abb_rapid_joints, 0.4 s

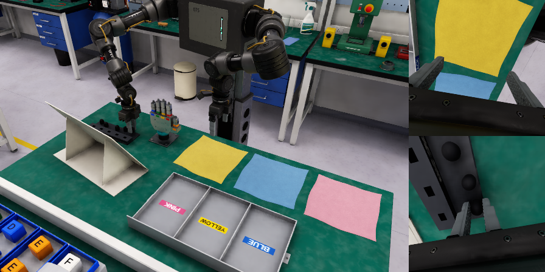R joints 79 24 -123 96 -53 -14 60, 465 -207 32, 1 0 -100, -98 -18 -1, 21. L joints 94 35 -117 137 -70 -16 109, 351 236 182, 0 0 -100, -98 -18 0, 110. Torso joints 885. Base. Camera 1250 853 924, -64 -49 -59, -62 79 1
T_ROB_R: MoveAbsJ [79.4,23.8,-123.2,95.5,-53.2,-13.5,60.2], vmax, fine, tool0;
T_ROB_R: g_MoveTo 21.1;
T_ROB_L: MoveAbsJ [93.8,34.5,-116.7,137.3,-70.3,-15.6,109.4], vmax, fine, tool0;
T_ROB_L: g_MoveTo 110.0;
Set_torso [885.1];
Set_base [0.0,0.0,0.0];

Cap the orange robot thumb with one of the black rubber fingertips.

T_ROB_R: MoveAbsJ [86.3,25.6,-121.5,103.5,-58.3,-11.0,65.8], vmax, fine, tool0;
T_ROB_R: g_MoveTo 14.5;
T_ROB_L: MoveAbsJ [93.6,34.6,-116.7,137.2,-70.2,-15.8,109.2], vmax, fine, tool0;
Set_torso [886.5];
